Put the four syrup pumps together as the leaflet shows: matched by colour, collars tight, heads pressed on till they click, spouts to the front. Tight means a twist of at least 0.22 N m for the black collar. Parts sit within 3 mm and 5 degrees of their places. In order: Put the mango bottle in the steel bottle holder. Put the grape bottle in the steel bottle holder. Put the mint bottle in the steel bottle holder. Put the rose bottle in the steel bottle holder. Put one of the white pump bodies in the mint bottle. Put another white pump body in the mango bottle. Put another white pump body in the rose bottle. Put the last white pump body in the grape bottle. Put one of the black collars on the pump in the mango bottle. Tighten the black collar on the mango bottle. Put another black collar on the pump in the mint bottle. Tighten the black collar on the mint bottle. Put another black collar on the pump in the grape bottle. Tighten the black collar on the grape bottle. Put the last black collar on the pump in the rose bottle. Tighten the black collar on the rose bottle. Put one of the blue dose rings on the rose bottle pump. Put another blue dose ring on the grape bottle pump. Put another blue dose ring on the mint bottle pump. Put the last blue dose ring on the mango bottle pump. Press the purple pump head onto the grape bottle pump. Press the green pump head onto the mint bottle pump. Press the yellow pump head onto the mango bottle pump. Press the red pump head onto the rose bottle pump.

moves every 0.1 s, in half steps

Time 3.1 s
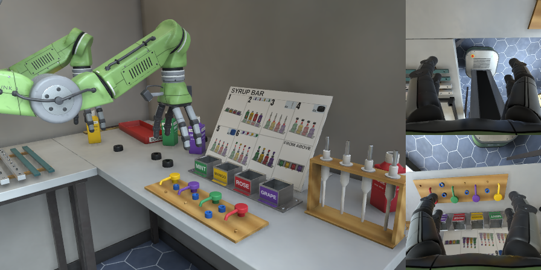C515 R480559458500600500439500579126t518426647i518574647m482574647r482426647e421524418 L406559509500600500561500421126t518574647i518426647m482426647r482574647e339523481

R498498499 L498500499t500499500i500501500m500501500r500499500
L500510513500496500500t500494500i500506500m500506500r500494500
L505524533500490500500t500488500i500512500m500512500r500488500
L512544560500484500500t500488500i500512500m500512500r500488500
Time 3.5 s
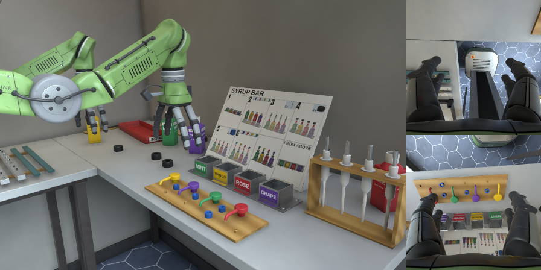C515 R480559458500600500439500579126t518426647i518574647m482574647r482426647e421524418 L407562514500600500565500424114t518565647i518435647m482435647r482565647e341525482

L515562584500478500500t500491500i500511500m500511500r500489500e536530525
L510558601501470498500t500494500i500511500m500511500r500489500e536522534
L500542613502464499500t500495500i500511500m500511500r500489500
L484520618502460499500t500495500i500509500m500509500r500490500
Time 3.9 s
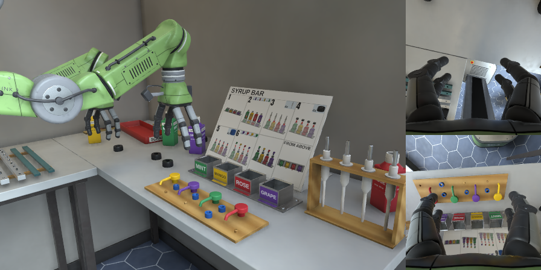C515 R481559458500600500439500579126t518426647i518574647m482574647r482426647e421524418 L409574537499600499581500441092t518556647i518448647m482448647r482552647e350531489

L469496620502456499500t500494500i500504500m500504500r500496500
L457478617502456499500t500492500i500503500m500503500r500497500
L450464613504456499500t500499500i500508500m500508500r500493500
L447456610504458499500t500489500i500524498m500524498r500476498
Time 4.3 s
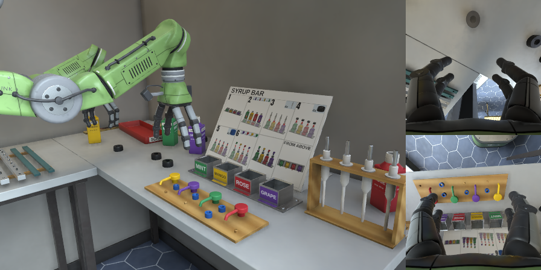C515 R480559458500600500439500579126t518426647i518574647m482574647r482426647e421524418 L401570559500600499594499467082t518550647i518452647m482452647r482548647e354528502

L445454609502460501500t500499500i500500499m500500499r500500499
L446456607502460501500t500498500i500494500m500494500r500506500
L445458609504460501500
L443464610502464501500
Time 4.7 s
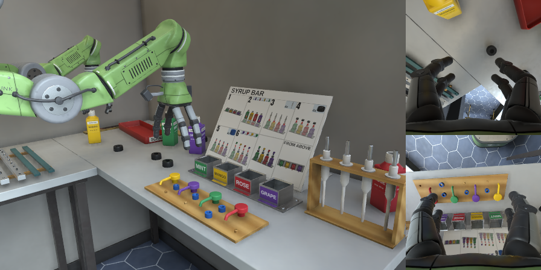C515 R480559458500600500439500579126t518426647i518574647m482574647r482426647e421524418 L388560586500600499600500500078t518548647i518453647m482453647r482547647e356520517

L440468612502466501500
L441474610504468501500
L441480608504470501500
L450488592504474499500
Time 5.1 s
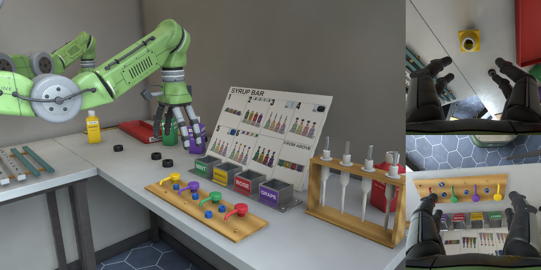C515 R480559459500600500439500579126t518426647i518574647m482574647r482426647e421524418 L376556610500600499597501523079t518548647i518453647m482453647r482548647e355512537

L464498565504480499500
R499500496 L479510536502486499500
L490516512
L498514499
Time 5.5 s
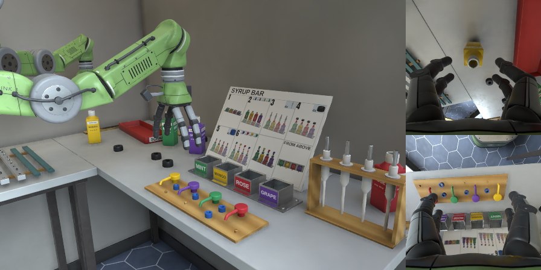C515 R480559458500600500439500579126t518426647i518574647m482574647r482426647e421524418 L372559618501600499595500531079t518548647i518453647m482453647r482548647e353510544

L501508496504500501500
L501502496
hold
hold
L499498498
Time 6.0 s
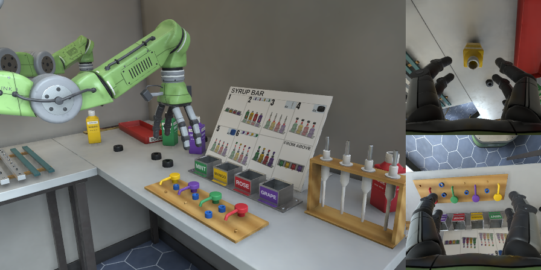C515 R480559459500600500439500579126t518426647i518574647m482574647r482426647e421524418 L372560618500600500595500531079t518548647i518453647m482453647r482548647e353512544

hold
L499496496
L500496494
hold
L499496496
